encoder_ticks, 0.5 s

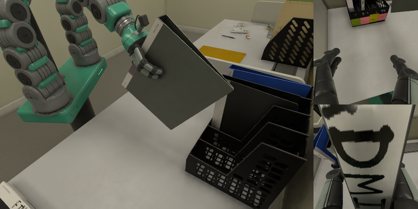R joints 13 -2 -19 31 46 5 85, 596 -376 381, 66 -45 -60, -56 -83 0, 17, tips 0 -17 144, 12 17 145, -12 18 145. L joints -21 0 10 36 17 0 41, 497 -49 251, 49 -48 -73, -71 -70 -2, 119, tips 0 69 146, 12 -68 147, -12 -68 147. Camera 644 -844 645, -12 76 -64, 99 10 -6
2191,2027,1828,2404,2571,2106,3021,17,0,-17,144,12,17,145,-12,18,145,1807,2042,2163,2456,2245,2044,2514,119,0,69,146,12,-68,147,-12,-68,147

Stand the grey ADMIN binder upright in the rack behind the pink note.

2115,2074,1968,2444,2487,1902,2986,3,0,4,134,12,1,139,-12,0,139,1807,2042,2163,2456,2245,2044,2514,120,0,69,145,12,-68,147,-12,-68,147
